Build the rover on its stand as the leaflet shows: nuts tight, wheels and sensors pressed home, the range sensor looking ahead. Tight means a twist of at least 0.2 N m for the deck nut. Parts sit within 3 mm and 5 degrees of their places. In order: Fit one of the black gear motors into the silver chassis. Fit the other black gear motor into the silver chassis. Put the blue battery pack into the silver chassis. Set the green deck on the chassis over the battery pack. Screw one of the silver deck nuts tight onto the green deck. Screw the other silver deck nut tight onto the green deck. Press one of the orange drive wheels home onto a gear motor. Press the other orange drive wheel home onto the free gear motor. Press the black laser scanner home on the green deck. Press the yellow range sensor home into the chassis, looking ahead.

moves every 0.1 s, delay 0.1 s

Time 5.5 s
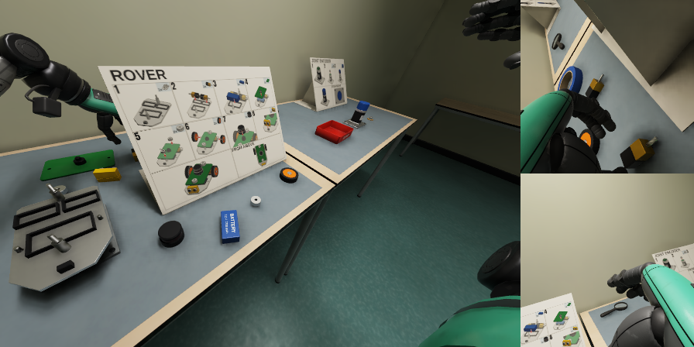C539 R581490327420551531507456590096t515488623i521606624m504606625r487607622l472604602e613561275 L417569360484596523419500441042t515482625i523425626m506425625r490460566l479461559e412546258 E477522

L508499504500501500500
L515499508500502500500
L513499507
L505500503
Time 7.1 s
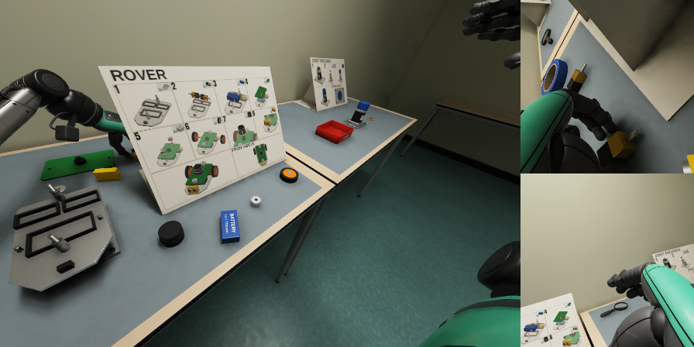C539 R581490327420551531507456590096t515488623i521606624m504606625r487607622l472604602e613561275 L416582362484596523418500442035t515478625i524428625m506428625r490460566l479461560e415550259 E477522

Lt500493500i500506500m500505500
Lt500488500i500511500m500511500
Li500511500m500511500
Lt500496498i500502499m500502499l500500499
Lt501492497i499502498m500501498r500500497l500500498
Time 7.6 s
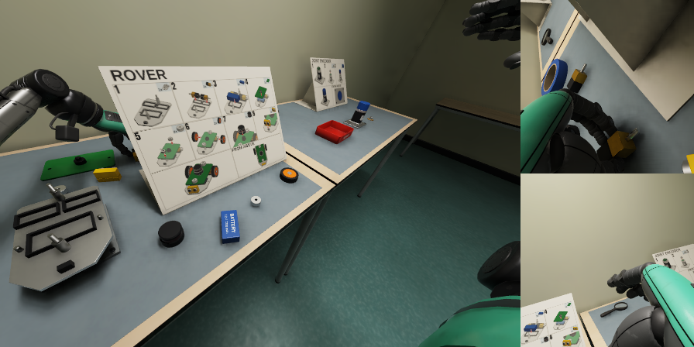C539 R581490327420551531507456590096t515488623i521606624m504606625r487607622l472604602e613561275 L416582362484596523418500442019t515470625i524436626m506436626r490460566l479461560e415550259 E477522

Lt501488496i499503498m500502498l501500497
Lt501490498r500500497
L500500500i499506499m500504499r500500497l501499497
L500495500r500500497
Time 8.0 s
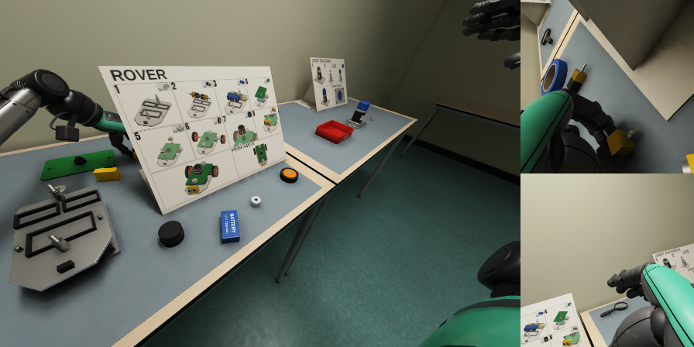C539 R581490327420551531507456590096t515488623i521606624m504606625r487607622l472604602e613561275 L416582362484596523418500442018t515468624i523435625m506435625r490460563l479461557e415550259 E477522

L500486500m500505498r500500497l500500498
L500477496500497499500r500500497l500500498
L500471489500494498500
L497469478502488497500t501490497m500504499r500499498l500499498
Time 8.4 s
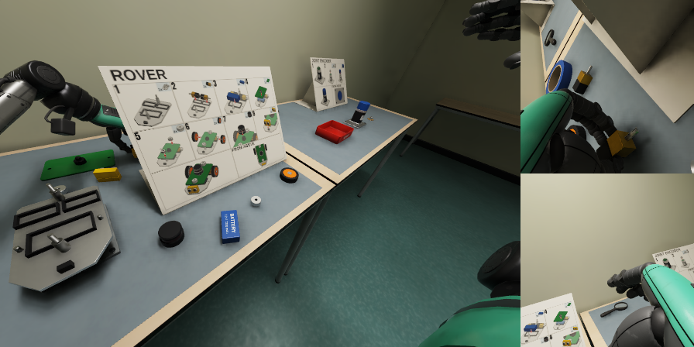C539 R581490327420551531507456590096t515488623i521606624m504606625r487607622l472604602e613561275 L416578362484596523419501441018t515469624i523436625m506436625r490460560l479460554e414548259 E477522

L495470468503482495500
L495472459503477494500e464521460
L496473453504473493500r499499499l500499499
L496474450504470492500
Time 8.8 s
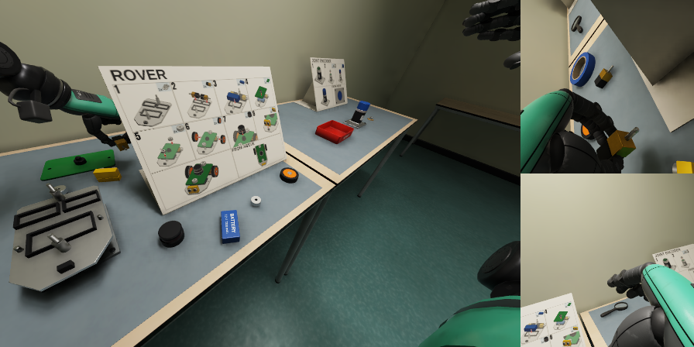C539 R581490327420551531507456590096t515488623i521606624m504606625r487607622l472604602e613561275 L415565350485596523435508424018t515468624i523436625m506436625r491459558l479459552e402556247 E477522

L497477450503469491500
L499479454501469492500t500491497m500505498r500499499
L502484459498469494500
L505488464496469495500
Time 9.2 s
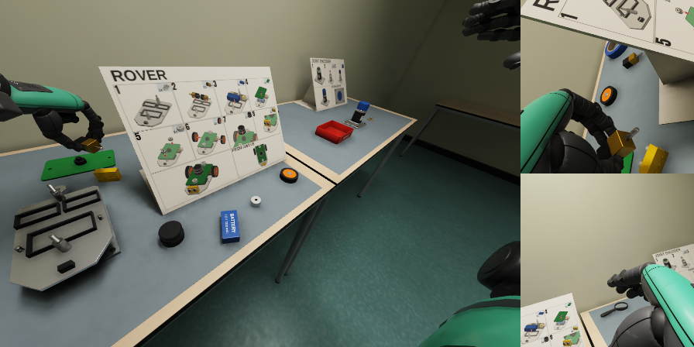C539 R581490327420551531507456590096t515488623i521606624m504606625r487607622l472604602e613561275 L414556330486597521474517405018t515469624i523436625m506436625r490458557l478458551e392560231 E477522

L508492469495469497500
L510496474493469498500
L513499478491469500500e506484521
L515502482490470502500e504472522
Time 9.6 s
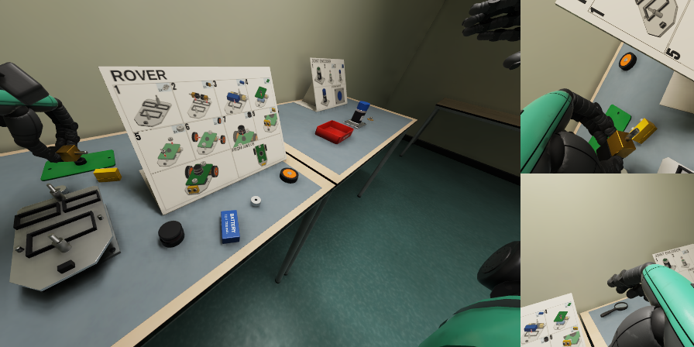C539 R581490327420551531507456590096t515488623i521606624m504606625r487607622l472604602e613561275 L416553316484598509518512402018t515469624i523436625m506436625r490458556l478458551e391558231 E477522

L515502485490473503500e498456516
L514503487491476503500e495438508
L509502489493480504500e496437503
L506501491495484503500e501449502
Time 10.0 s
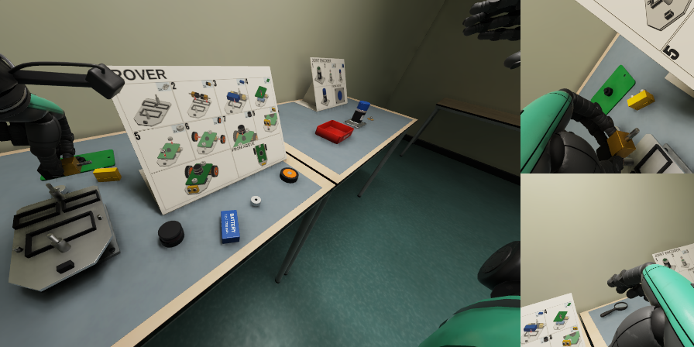C539 R581490327420551531507456590096t515488623i521606624m504606625r487607622l472604602e613561275 L423554309481598490554502416018t515469624i523436625m506436625r490458556l478458551e390542237 E477522

L504501495497491502500e503471502
L502499498e502486500
L500500499e500496499
L500500499500500499500e500501500
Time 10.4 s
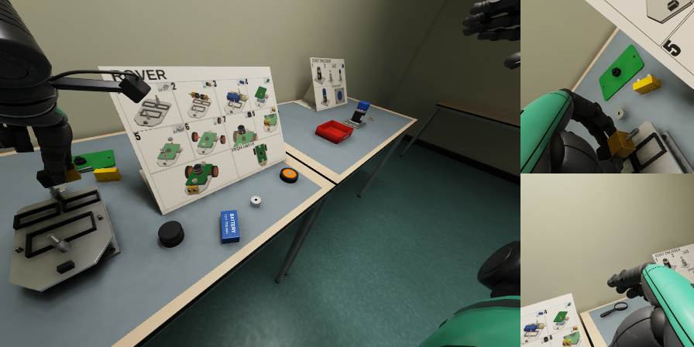C539 R581491327420551531507456590096t515488623i521606624m504606625r487607622l472604602e613561275 L424555306479596482566501425018t515469624i523436625m506436625r490458556l478458551e391527237 E477522

L500499500
hold
hold
hold
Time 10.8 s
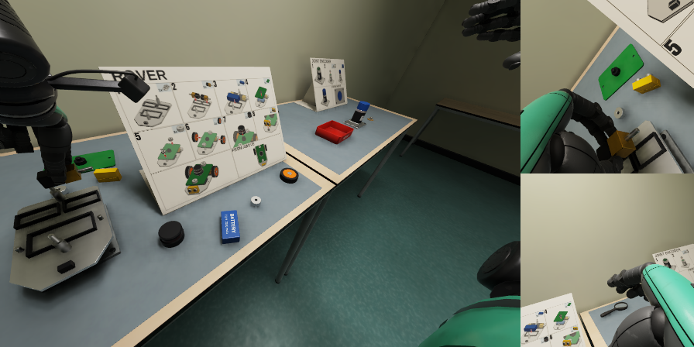C539 R581491327420551531507456590096t515488623i521606624m504606625r487607622l472604602e613561275 L424554306480596482566500425018t515469624i523436625m506436625r490458556l478458551e391528237 E477522

L501513501500499501500e500498500
L502525503501498501500e500495499
L502529502e499493497
L501523501e499494497
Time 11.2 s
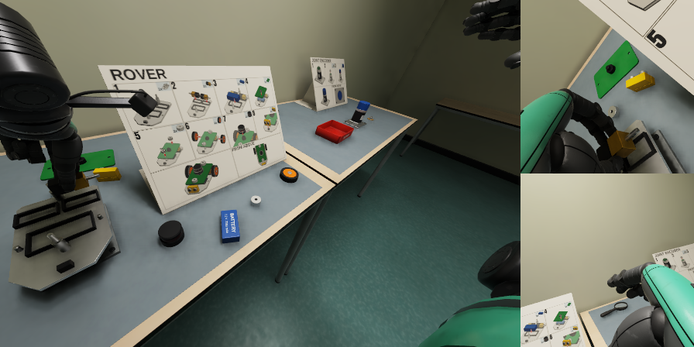C539 R581490327420551531507456590096t515488623i521606624m504606625r487607622l472604602e613561275 L424561307479596482567501426018t515469624i523436625m506436625r490458556l478458551e391527237 E477522

L500514499t502490498r500499499e499498498
Le500499499
L500500500500500500500
hold
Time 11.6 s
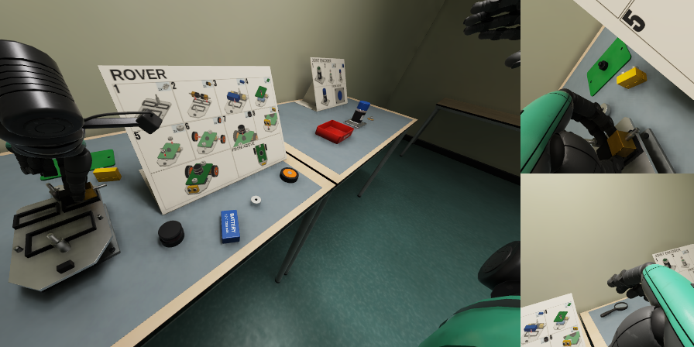C539 R581490327420551531507456590096t515488623i521606624m504606625r487607622l472604602e613561275 L424566307479596483567501426018t516469624i523436625m506436625r490457556l478458551e390525236 E477522

hold
L500501500
L500503500499501500500e500495499
L500505499e500492498
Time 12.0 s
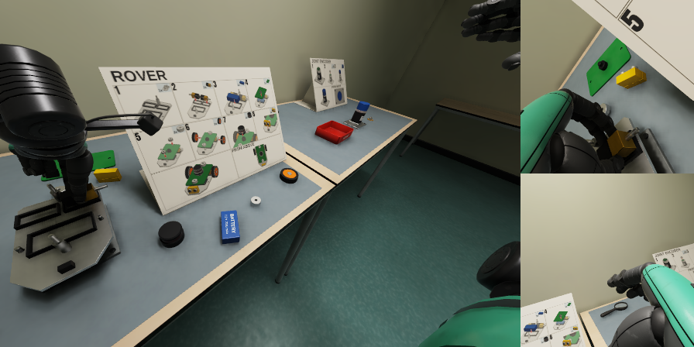C539 R581491327420551531507456590096t515488623i521606624m504606625r487607622l472604602e613561275 L424567307479596482567501426018t516469624i523436625m506436625r490457556l478458551e390526236 E477522

L500505499e500493498
hold
hold
hold
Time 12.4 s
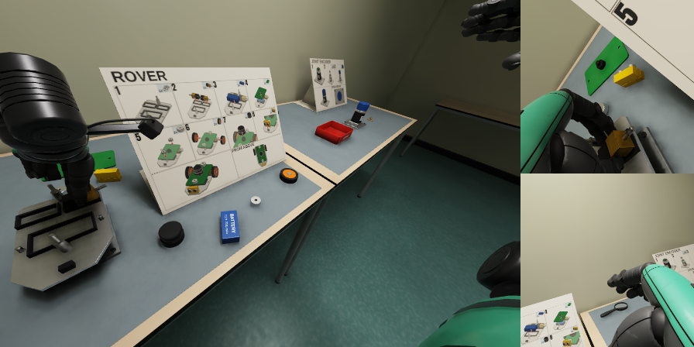C539 R581491327420551531507456590096t515488623i521606624m504606625r487607622l472604602e613561275 L424568307479596482567501426018t515469624i523436625m506436625r490457556l478458551e390523236 E477522

L500498500
L501494500499501501500
L501494501497501503500
L501496501496500504500e507489507
L501499500496500504500e507488506
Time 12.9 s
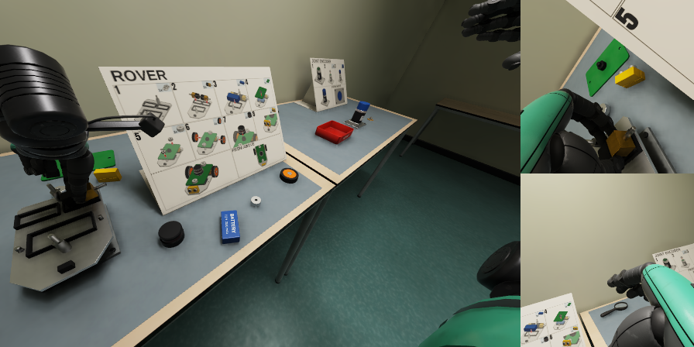C539 R581491327420551531507456590096t515488623i521606624m504606625r487607622l472604602e613561275 L425567307477595480566500425018t516469624i523436625m506436625r490457556l478458551e391522237 E477522

L501499500496501504500
hold
L500500500499500501500
Lt500490497i500505498m499504499
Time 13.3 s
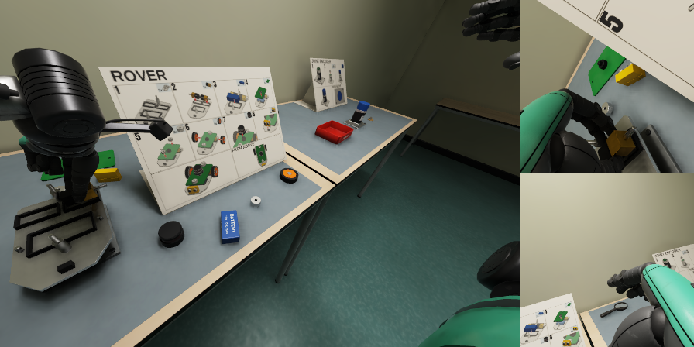C539 R581491327420551531507456590096t515488623i521606624m504606625r487607622l472604602e613561275 L425566307472593475566500424018t516469624i523436625m506436625r490457556l478458551e394519239 E477522

hold
hold
L500501500499501502500e503495502
L500502500498501503500e504491502
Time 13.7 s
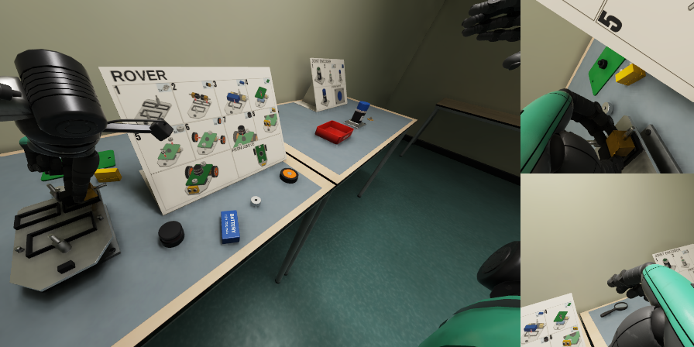C539 R581491327420551531507456590096t515488623i521606624m504606625r487607622l472604602e613561275 L425566307472593475566500425018t515469624i524436625m506436625r490457556l478458551e394519239 E477522

L501505500498501502500
L500506500e502494500
L500505500
hold
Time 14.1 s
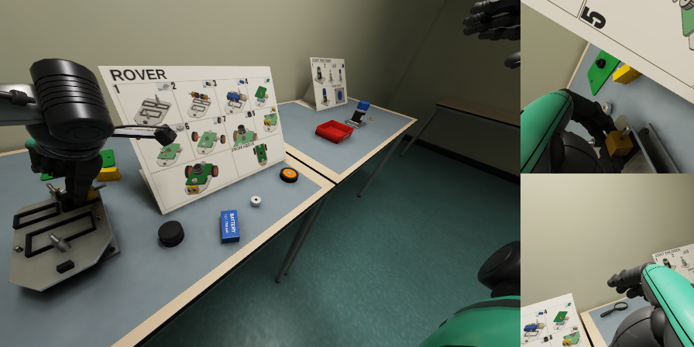C539 R581490327420551531507456590096t515488623i521606624m504606625r487607622l472604602e613561275 L424568307469591474565500424018t515469624i524436625m506436625r490457556l478458551e395516240 E477522

L500503500
hold
L500502499
L500498499499500501500
L500494500e504491501
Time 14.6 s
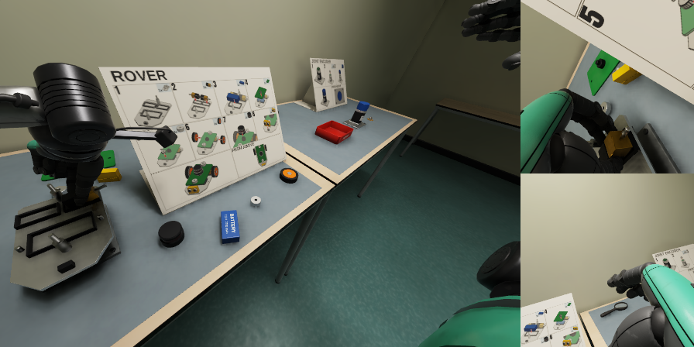C539 R581491327420551531507456590096t515488623i521606624m504606625r487607622l472604602e613561275 L424568307469591474565500424018t514469624i524436625m506436625r490457556l478458551e395516240 E477522

L501494500498500502500e506488503
L501496500497500504500e509489505
L501499500496499505500e510490507
L500500501496499504500
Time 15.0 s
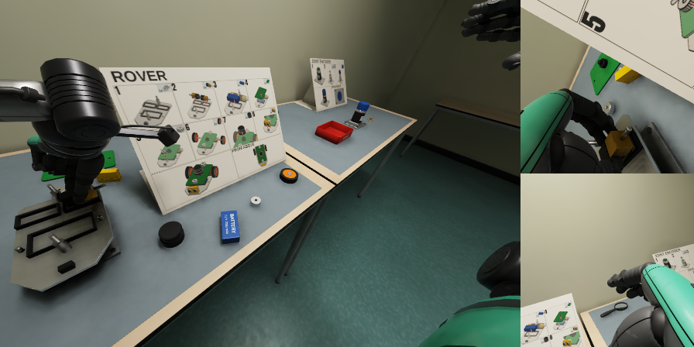C539 R581491327420551531507456590096t515488623i521606624m504606625r487607622l472604602e613561275 L425567307466589471565500424018t515469624i524436625m506436625r490457556l478458551e397512241 E477522

L500500501498500503500
hold
hold
hold
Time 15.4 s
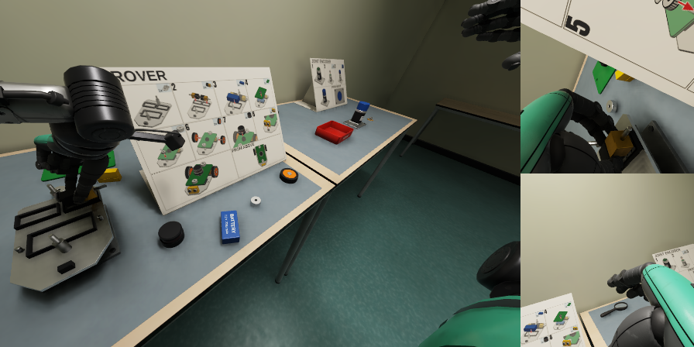C539 R581491327420551531507456590096t515488623i521606624m504606625r487607622l472604602e613561275 L424567307462587468565500424018t515469624i524436625m506436625r490457556l478458551e400510243 E477522

L501500500499499501500e505492501
L501501500499499502500e508490503
L501502501498500503500e508492504
L501503501e506494503
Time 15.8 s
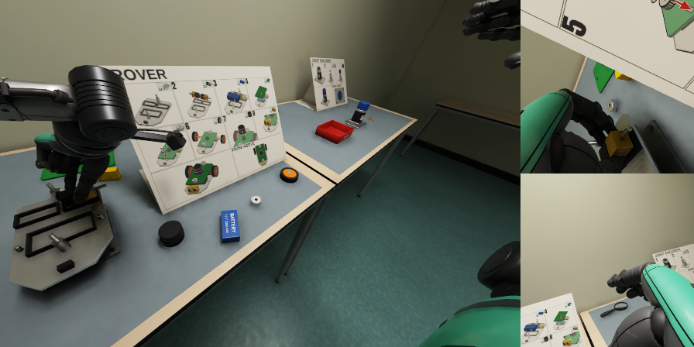C539 R581490327420551531507456590096t515488623i521606624m504606625r487607622l472604602e613561275 L425567307461586467566501425018t515469624i524436625m506436625r490457556l478458551e402508243 E477522

L501505500499500501500
L500506499
hold
L500503500
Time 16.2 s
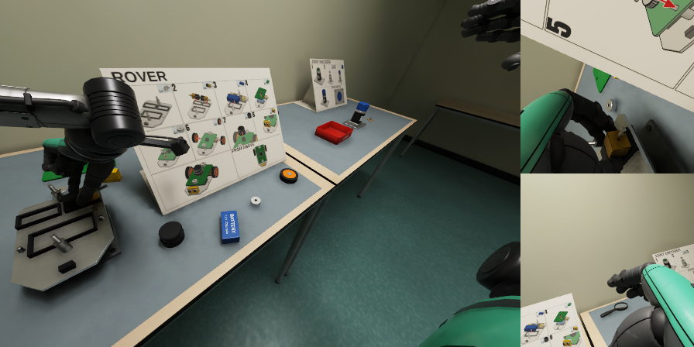C539 R581491328420551531507456590096t515488623i521606624m504606625r487607622l472604602e613561275 L425569308459585466566501425018t514469624i524436625m506436625r490457556l478458551e403507245 E477522

Lt503490498i500504500m500505498
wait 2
L500499500499500500500e502497500
L500496500498500501500e505492500
L500495500497500503500e508489501
